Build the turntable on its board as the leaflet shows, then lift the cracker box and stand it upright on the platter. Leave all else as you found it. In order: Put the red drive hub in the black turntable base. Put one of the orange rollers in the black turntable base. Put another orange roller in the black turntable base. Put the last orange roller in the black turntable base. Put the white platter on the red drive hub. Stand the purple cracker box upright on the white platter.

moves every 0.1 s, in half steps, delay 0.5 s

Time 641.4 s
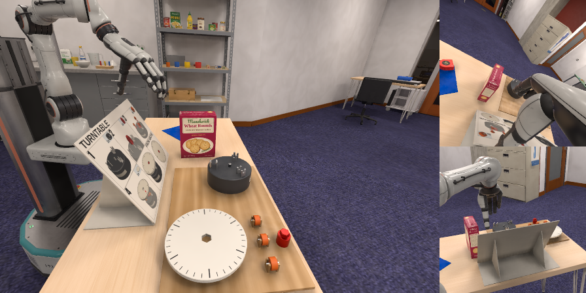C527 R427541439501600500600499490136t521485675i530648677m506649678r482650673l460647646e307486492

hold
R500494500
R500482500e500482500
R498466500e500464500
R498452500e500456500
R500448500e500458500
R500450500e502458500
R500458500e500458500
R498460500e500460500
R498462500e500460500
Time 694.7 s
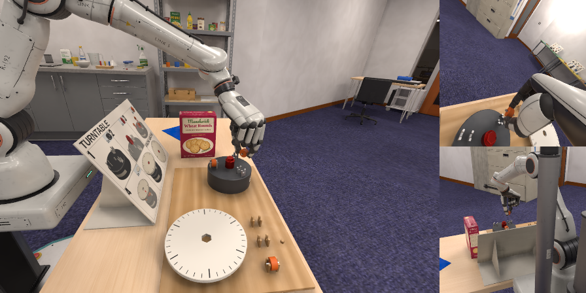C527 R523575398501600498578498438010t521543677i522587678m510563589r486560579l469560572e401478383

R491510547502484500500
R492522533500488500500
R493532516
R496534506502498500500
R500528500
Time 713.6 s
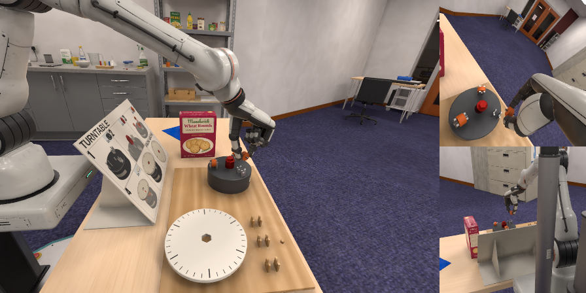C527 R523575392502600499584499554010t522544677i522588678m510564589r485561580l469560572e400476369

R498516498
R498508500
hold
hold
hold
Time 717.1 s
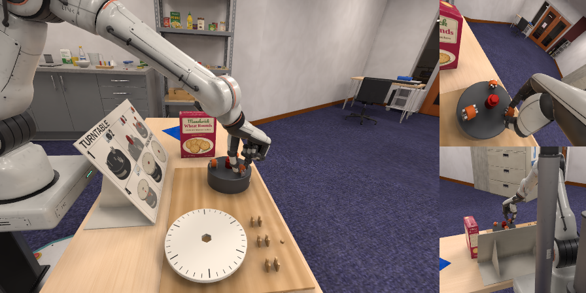C527 R522590395501600501578499562010t522544676i522588678m510564589r485561580l469560572e408480369

hold
hold
Rt500505499i501494499
Rt500499500i500499500
Ri500501500
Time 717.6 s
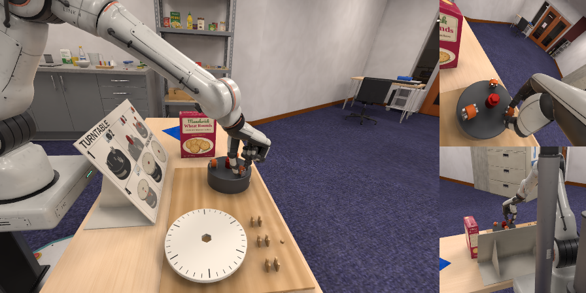C527 R522591395501600501578499562010t522544676i522588678m510564589r485561580l469560572e408480369

Rt500498500i500502500
Rt500498500i500502500
Rt500497500i500503500
Rt499494500i499507500m500498506r500500504l501497503
Rt499496500i499506499m500499505r500499506l500498504
Rm499498511r501495507l501497508
Rm499500507r500498508l500499505
Rm499501506r500501505
Rm500500503r500501505l501500502
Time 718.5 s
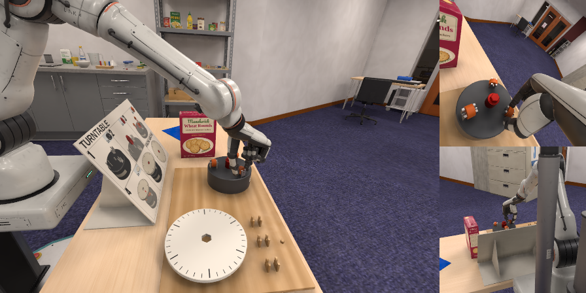C527 R523591394501600500578499562015t522541677i522591679m510564589r485561580l469560572e408481369

Rm500500503l501500502
Rm500500503l501500502
Ri500499500m500500503r500499502l500500503
R498496500m500500503
R498492500
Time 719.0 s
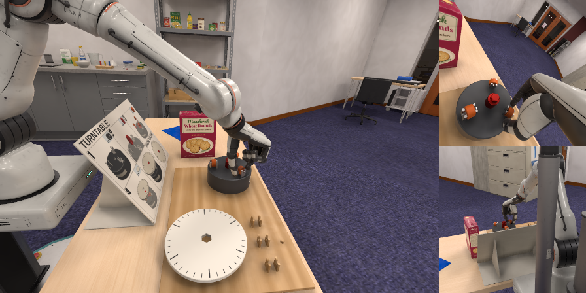C527 R523591394501600501578499562022t521537677i521598678m509562600r486558590l469556580e408481369

R496484500l501499501
R496474500
R498464498
R500456498
R498450498
R496446496
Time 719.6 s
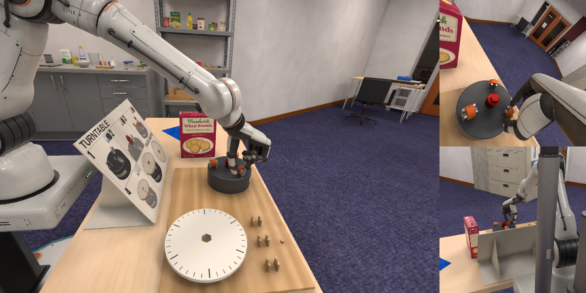C527 R522591395501600501578499562022t521536677i521597678m509562605r486557594l469556584e408480369

R493450486t500494500i500505500
R490464477500498500500t500488500i500511500
R484480465t500483500i500516500
R479494455500496500500t500482500i500517500
R477500449t500482500i500517500
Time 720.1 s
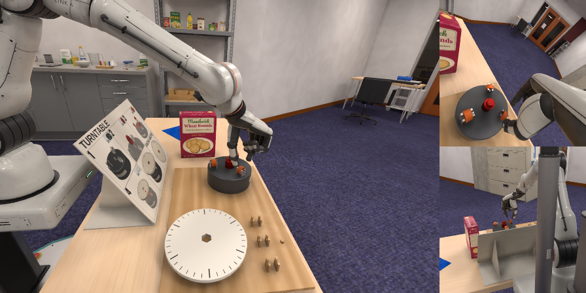C527 R522581395501600501578499562022t521536677i521597678m509562605r486557594l470555585e404478369

R474502446500496502500t500482500i500517500
R474504446500496502500t500482500i500517500
R476506445500496502500t500482500i500517500
R476504447500496502500t500485499i500515499
R476502447498496500500t500488498i500512498
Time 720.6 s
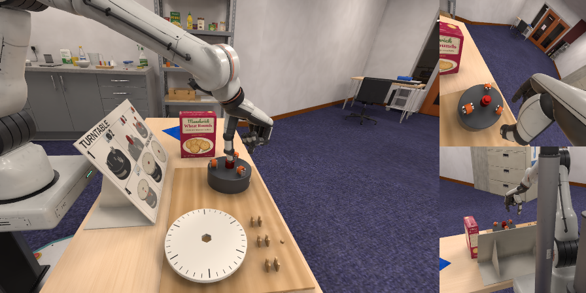C527 R519573387502600501577498564047t521520677i521614678m509562605r486557594l470555585e399475367

R474502446498496500500
R472504446
R472504446500496502500
R474502446
R474502446500496502500
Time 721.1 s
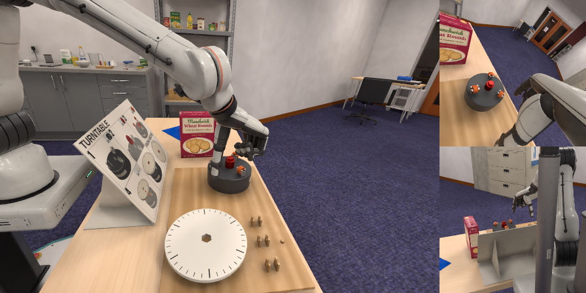C527 R513574372501600501575498567090t521491677i521642678m509562605r486557594l470555585e397474362

R474502448500496502500
R474502448498496502500
R474502446498496502500
R474504448
R477504451500496500500
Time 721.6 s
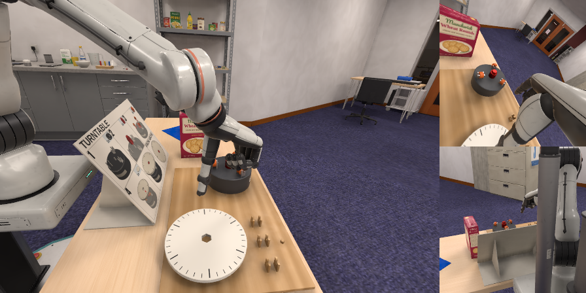C527 R506575357502600501572498569099t521484675i521647677m509562605r486557594l470555585e394473358

R479504459
R486502465
R490502475498498502500
R493500484
R495498492
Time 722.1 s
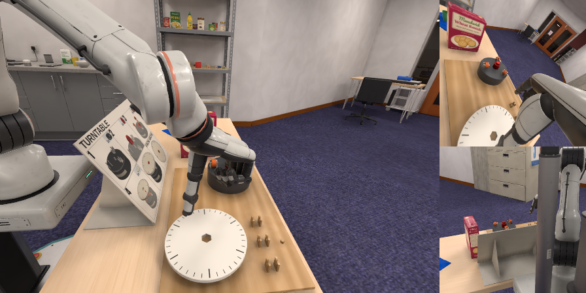C527 R500576343502600501570498571099t521484675i521647677m509562605r486557594l470555585e393474354

hold
R498498500
hold
hold
hold
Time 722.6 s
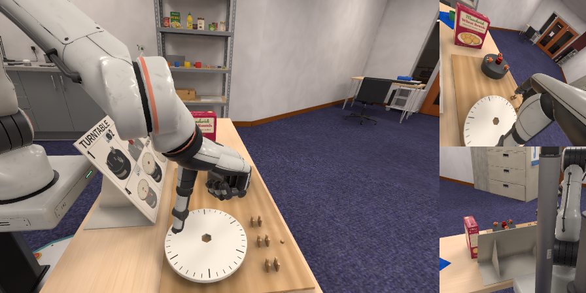C527 R496578334501600501568498573099t521484675i521647677m509562605r486557594l470555585e393474351

hold
R498498502
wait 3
Rt500499500i500504499m500500501
Rt501490496i502515494m499507518r499502506l500500502
Rt498479489i505523487m497540546r497516539l501500521
Rt501471481i507530476m496586548r494563563l495530557
